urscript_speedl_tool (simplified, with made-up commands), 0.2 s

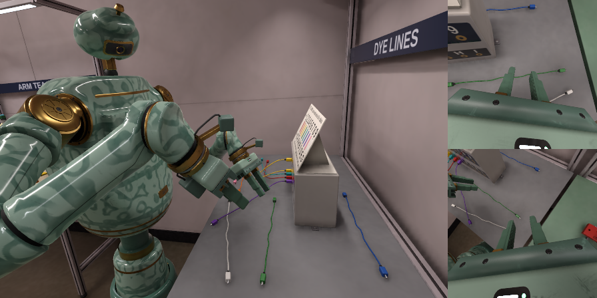R 6 223 417, 54 78 33, 53 -1 -85, 30. L 102 357 710, 51 79 -34, -56 0 -83, 30. Base. Camera 528, -2 28 96, 100 8 0

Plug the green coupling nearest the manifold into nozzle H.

right: speedl(in_tool([0.000, 0.000, 0.000, 0.00, 0.00, 0.00]), a=5)
right: rq_move(186)
left: speedl(in_tool([-0.005, -0.089, 0.006, 0.41, 0.00, -0.59]), a=5)
left: rq_move(185)
set_base([0.000, 0.000, 0.00])
